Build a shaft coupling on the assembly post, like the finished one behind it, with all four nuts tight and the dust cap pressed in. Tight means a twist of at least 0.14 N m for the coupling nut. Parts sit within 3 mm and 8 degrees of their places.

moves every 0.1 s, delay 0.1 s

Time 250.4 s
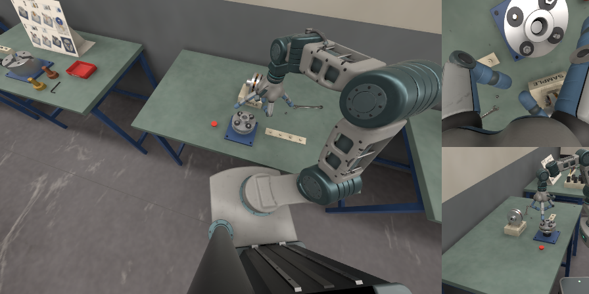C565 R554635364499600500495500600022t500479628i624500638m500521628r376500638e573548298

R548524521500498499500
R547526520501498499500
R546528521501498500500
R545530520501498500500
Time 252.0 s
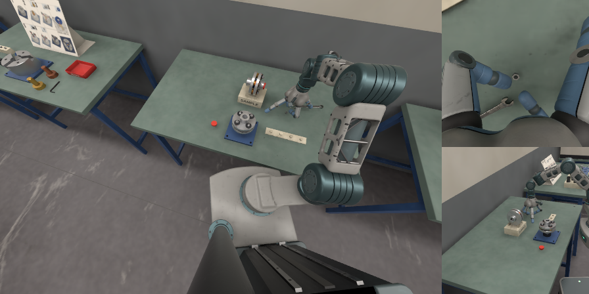C565 R593663381500600500489500599022t500479628i624500638m500521628r376500638e585563318

R499517500
R499518500500499500500
R500516500500499500500
R500512500500499500500
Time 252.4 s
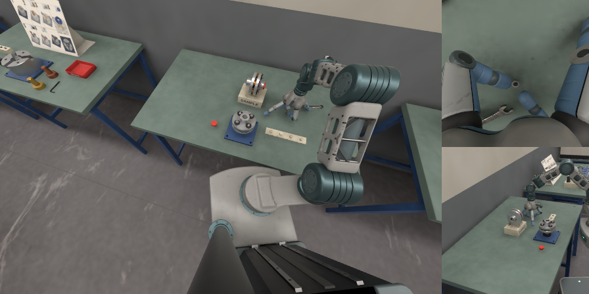C565 R593670381500600500487500599022t500479628i624500638m500521628r375500638e585566321

R500510500
hold
Rr504500504
hold
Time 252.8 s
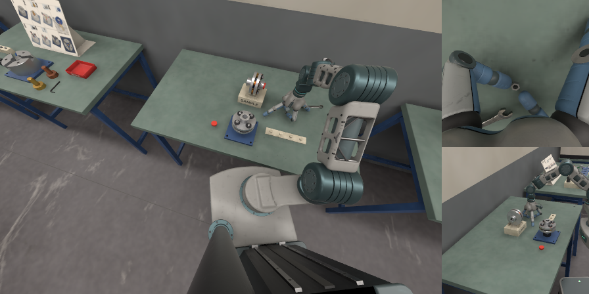C565 R593671381500600501487499599022t500479628i627500635m500521628r373500635e586566322

Rt500505500i496500504m500495500r504500504
Ri497500503
Rt500505500m500495500r503500503
Rt500505500m500495500
Rt500505500m500495500
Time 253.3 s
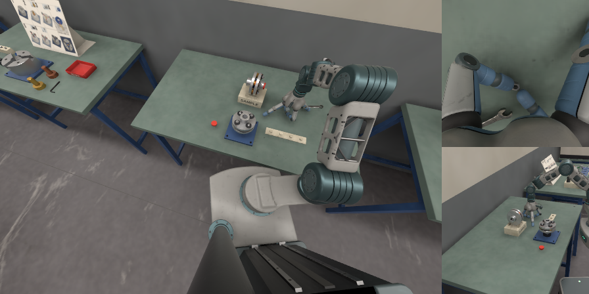C565 R593671381500600501487499599012t500485628i628500634m500516628r372500635e586566322

Rt500505500m500495500
Rt500505500m500495500
Rt500500499i496500504m500499499r504500504
Rt500501498i494500505m500497497r506500506
Rt500502497i494500506r507500506
Rt500502498r507500507
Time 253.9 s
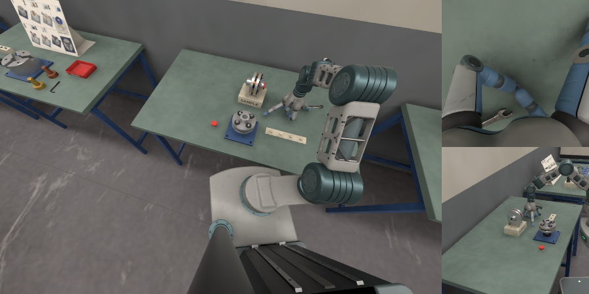C565 R593671381500600501487499599005t500488627i628500634m500512627r372500634e586566322

Ri493500507
Ri494500506r506500506
Ri493500507r507500507
hold
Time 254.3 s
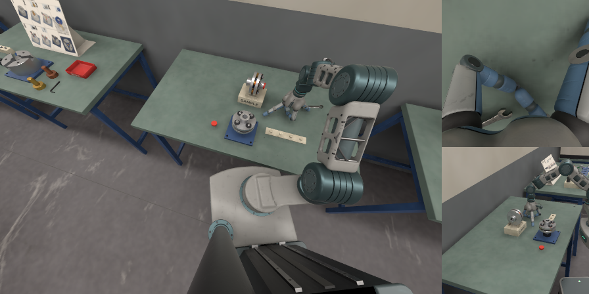C565 R593671381500600501487499599005t500488627i627500635m500512628r372500635e586566322

hold
R500505499
R500502499
R500500499
R499498499i493500507r507500507
R500495499
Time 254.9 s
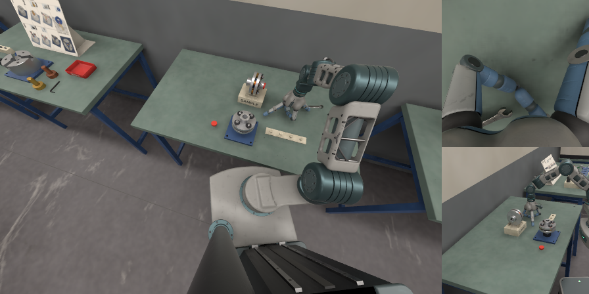C565 R593670381500600500487500599005t500488627i626500637m500512628r374500636e586565321

R500490499i493500506r507500507
R498477499500504500500i492500506r508500506
R495463497500508500500i493500506r508500506
R488455493500510500500i493500505r506500505
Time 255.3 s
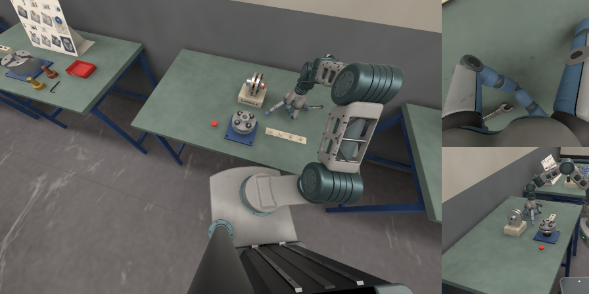C565 R592663380500600500490500600005t500488627i616500645m500512628r384500645e584561317

R482454489500511500500i493500505r507500505
R474458484499511500500r507500504
R468463480499511500500i495500503r503500502
R462470477499511500500i496500502m500497497r503500502
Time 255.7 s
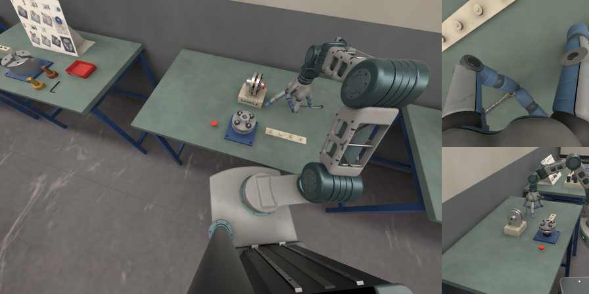C565 R586646376500600501504499600005t500488627i610500649m500512628r391500650e581554309

R459477474499511501500r504500502
R457483473499512501500i496500502r503500502
R456487472499512500500e489492474
R455490472499511500500i497500502r502500501e489495477
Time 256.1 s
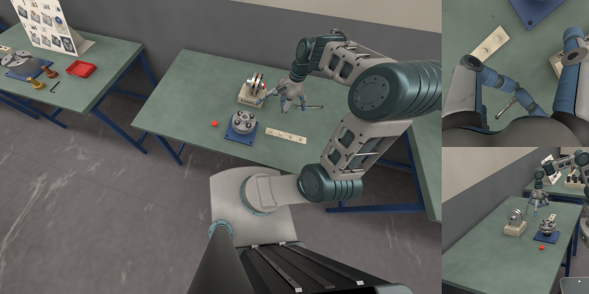C565 R567635364500600501523499597005t500488627i605500652m500512627r395500652e575547295

R454492471499511501500r501500500
R454494472499511501500
R454496472500511501500r501500500
R456500472500511501500
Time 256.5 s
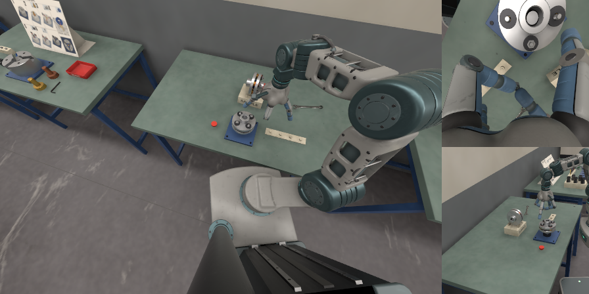C565 R550633354501600500537499593005t500488627i603500653m500512627r396500653e572546289

R460505474499510501500
R471512482
R483515490
R493510496500500500500
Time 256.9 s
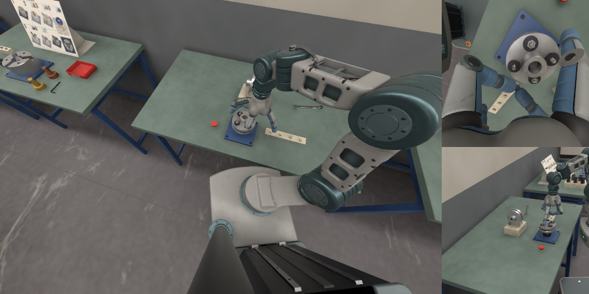C565 R534635344500600500549500587005t500488627i603500654m500512627r397500653e569545286

hold
R500500500
hold
R501501500
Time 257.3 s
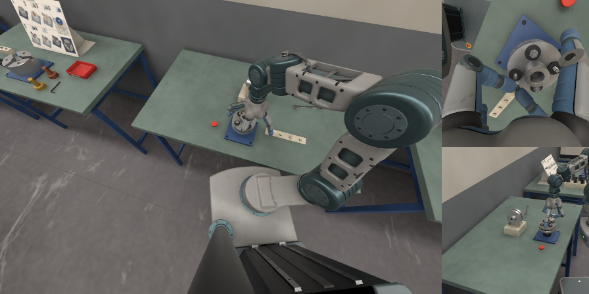C565 R532637343501600500550499587005t500488627i603500654m500512627r397500653e568545287

R500504500i501500499m500497498
R500508499t500501499i502500498m500498498r498500499
R500509499i503500498r497500498
R500509500i504500498r496500498
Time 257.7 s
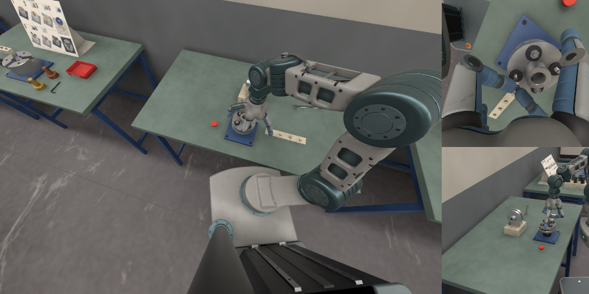C565 R532639343500600500549500587005t500488627i603500653m500512628r397500653e568545287

R500508500500500501500i504500498r496500498
R500507500i504500498r496500498
R500506500i503500498
R500506500500503500500
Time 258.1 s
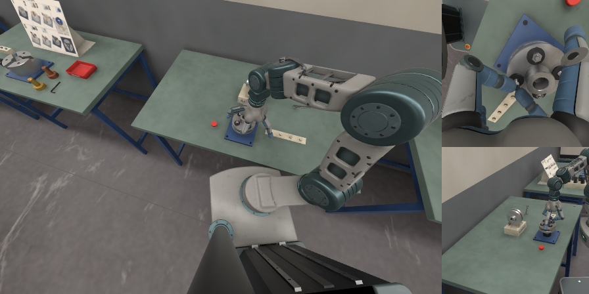C565 R532643342500600500549500587005t500488627i608500651m500512627r392500650e567546288

R500504500500520500500i502500499r498500499
R500501500500539500500e501498503
R500501500500551500500i501500499m500498499
R500501500500555500500r499500499
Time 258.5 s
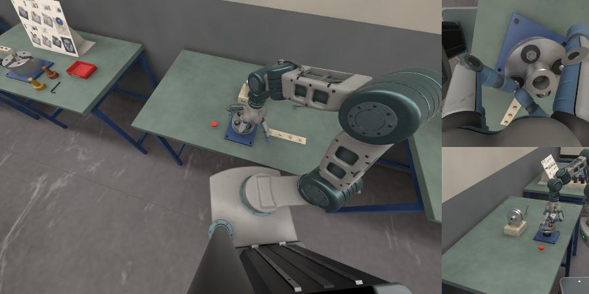C565 R532644343500600500578500562005t500488627i611500649m500512627r390500649e567545289

R500500500500557500500
R501500500500553500500
R501500500500534500500
hold
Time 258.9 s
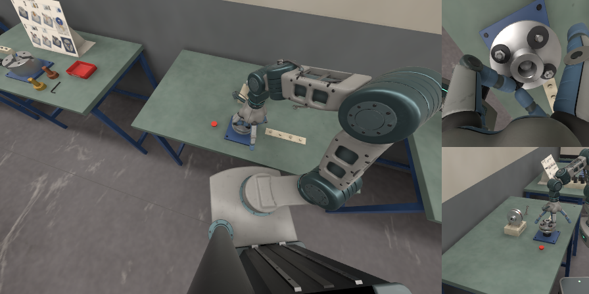C565 R532644343500600500599500490005t500488627i611500648m500512627r389500648e567546289

hold
hold
R501497500500476500500t500501500m500499500
R501495500500453500500t500500499m500501500
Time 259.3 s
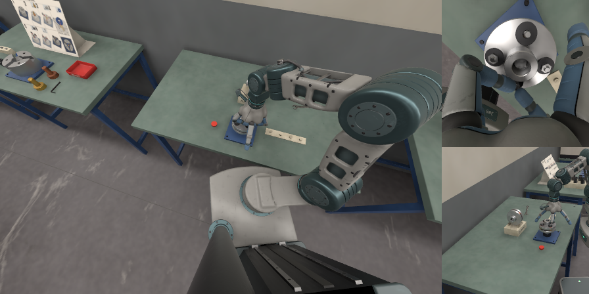C565 R532644343500600500599500489005t500488627i611500648m500512627r389500648e567546289

R501495501500443500500t500499500
R500499500500442500500t500499500i504500498r496500498
R499504500500442500500i508500494r492500494
R500509500500450500500i510500493r491500493
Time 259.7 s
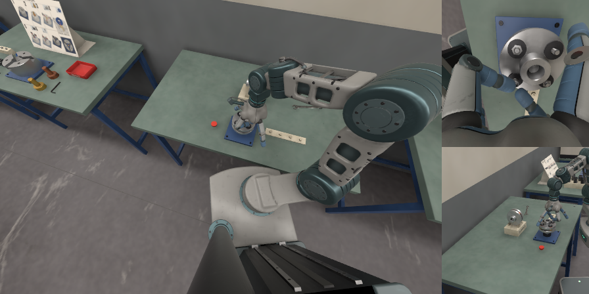C565 R532643343500600500582500557006t500487627i612500648m500512627r388500648e568545289

R500509501500490500500i508500493r492500493
R500506500500533500500
R500505500500556500500
R500505501499561500500t500499502i501500499e496505498
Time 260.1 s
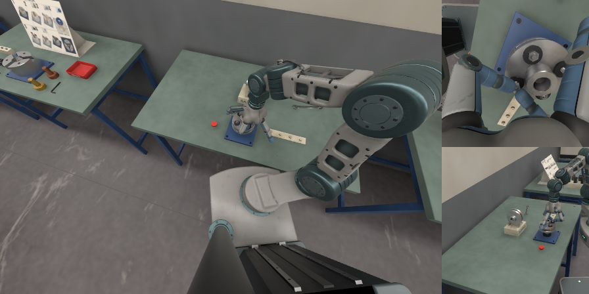C565 R532645343500600501577500564006t500488625i622500640m500513626r378500640e568544291

R501503501499562500500i502500498r498500498
R501501500500554500500t500500501i500500499m500498500r500500499
R501496501500513500500t500501500i498500502m500498499r502500502
R501492501500468500500i495500504r505500504
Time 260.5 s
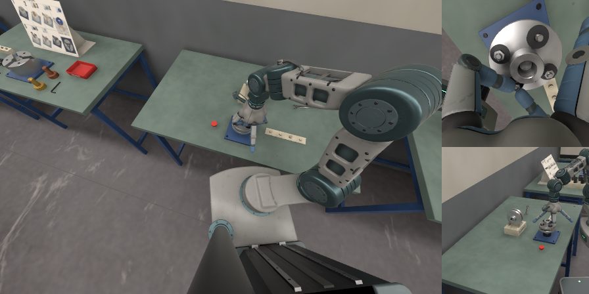C565 R532645343500600500600500496007t500487626i623500639m500513626r377500639e567545290

R500493500500445500500t500502499i493500505m500498499r507500505
R500498500500440500500t500500501i503500497m500502502r497500498
R500505500500440500500m500502502
R500510500500448500500i505500496
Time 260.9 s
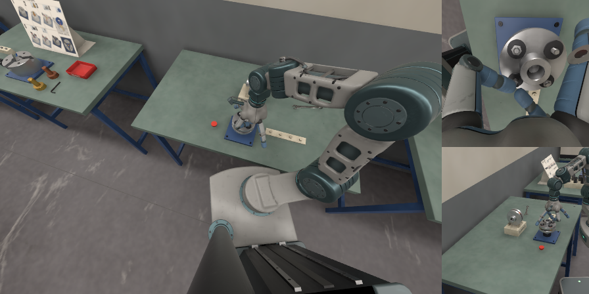C565 R532643343500600500583500556004t500488626i618500643m500511626r382500643e569544290

R499509500500489499500i503500498
R500507500500534499500t500498503e495504500
R501506500500556500500e496505498
R501505500500561500500t500496506e497504498
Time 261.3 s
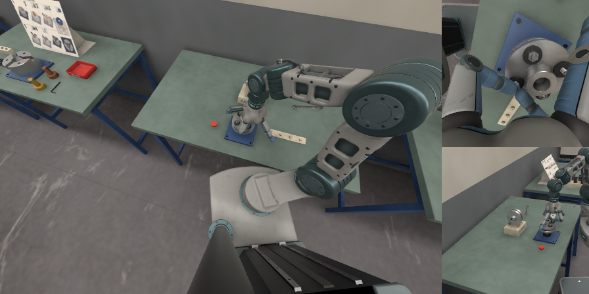C565 R532645343500600500570500572004t500490623i624500638m500513627r376500638e568544291

R501504500499561500500t500496507e497503499
R501502500499554500500t500495508m500500502e498503498
R501497500500513500500t500494508
R500494500500468500500t500494508m500500501
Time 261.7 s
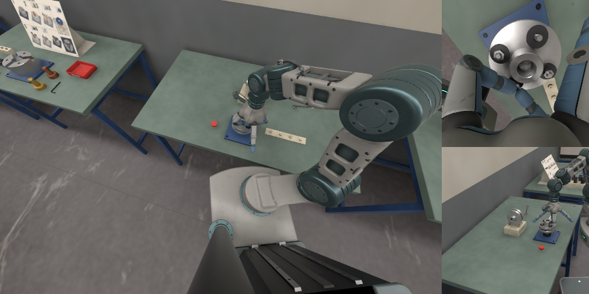C565 R532644343500600500600500493005t500489625i624500638m500513628r376500638e568545289

R499495500500445500500m500500499
R499499500500440500500t500499501m500500499
R500505500500440500500t500502496
R500509500500448499500t500503496
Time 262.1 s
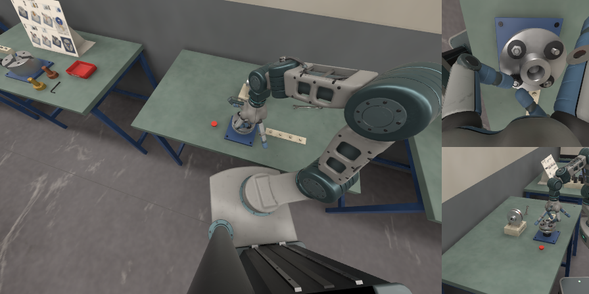C565 R532643343499600500583500556010t500484632i624500638m500513628r376500638e569544290

R500509501500489499500
R500506500500533500500t500502499
R500504500500556500500e497504497
R500503500500561500500t500501499e496504496
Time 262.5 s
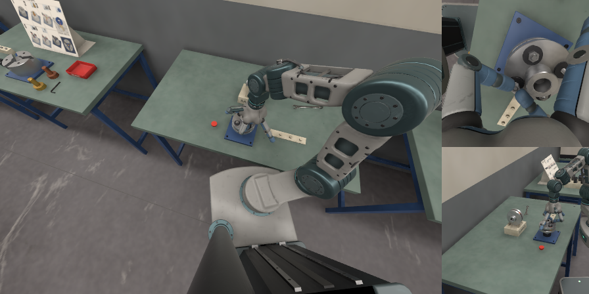C565 R532645343500600500569500572008t500486628i624500638m500513626r376500638e568544292

R501501500500562500500t500501499m500500502
R501499501500554500500
R501495500500513500500t500502500m500500503
R501491500500468500500
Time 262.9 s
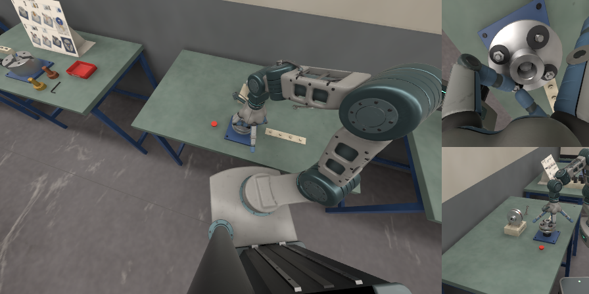C565 R532645343500600500600500496008t500486628i624500638m500513627r376500638e567545290

R500493500500445500500m500500501
R500498500500441500500m500500499
R500504500500440500500t500499500
R500509500499448500500e497502504
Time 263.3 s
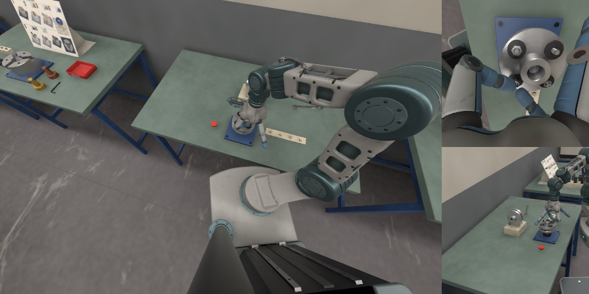C565 R532643343500600500583500556006t500488627i624500638m500513629r376500638e569544290

R500509501499489500500
R500508500500533500500
R501506500500556499500t500498504
R501505500500561499500t500497505
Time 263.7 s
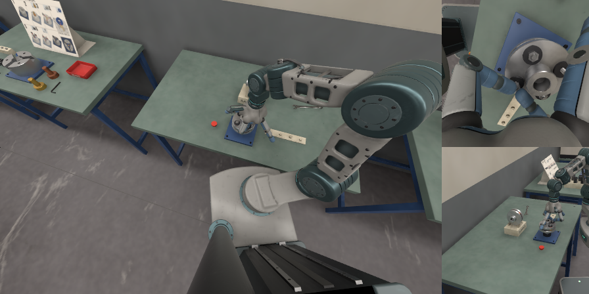C565 R532645343499600500577500564005t500489623i624500638m500513627r376500638e568545291

R501504500500562500500t500497506
R501502500500554500500t500496507
R501498500499513500500t500496507
R501494501499468500500t500495507e501500498
